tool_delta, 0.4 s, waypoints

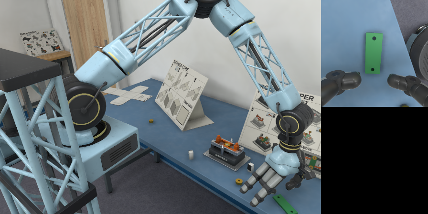R 368 668 662, -1 100 0, -96 -1 -27, 40, tips 0 -33 158, 30 125 157, 0 30 160, -30 124 157. Base. Camera 717, -3 44 90, 100 6 0

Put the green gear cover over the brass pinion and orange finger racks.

R501497542501500500501t500500501i500500500m500500500r500500500 B500500500
